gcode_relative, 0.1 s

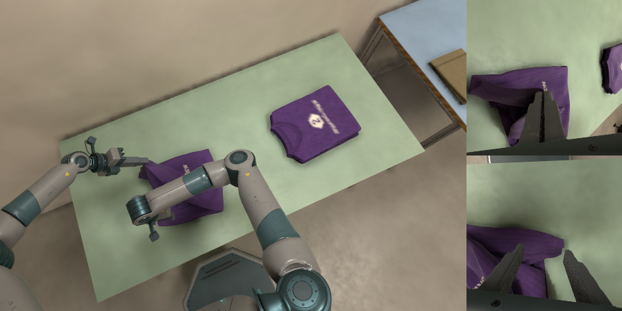R 460 74 115, -1 0 -100, 19 98 0, 67. L 690 52 186, 0 -65 -76, -1 -76 65, 3. Base. Camera 214 -159 1234, 31 -11 -94, -41 -91 -3

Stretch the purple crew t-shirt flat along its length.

T1 G91 G1 X1.3 Y2.4 Z-3.5 A0.1 B-0.2 C-3.7 S71.0
T2 G91 G1 X0.0 Y0.0 Z0.0 A0.0 B0.0 C0.0 S0.1
